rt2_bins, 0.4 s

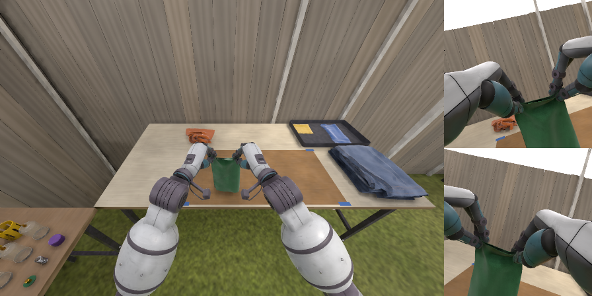R 561 -63 1103, 62 39 -68, 74 0 67, 0, tips 17 48 154, 30 62 155, 6 66 154. L 562 42 1102, 62 -39 -68, -74 -1 -67, 0, tips 19 -52 154, 30 -66 156, 6 -65 155. Base. Head 0 42. Camera 120 0 1549, 74 0 -67, 0 -100 0

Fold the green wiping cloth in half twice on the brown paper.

0 128 128 128 128 128 128 255 128 128 128 128 128 128 128 128 128 128 128 128 128 128 128 255 128 128 128 128 128 128 128 128 128 128 128 128 128 128
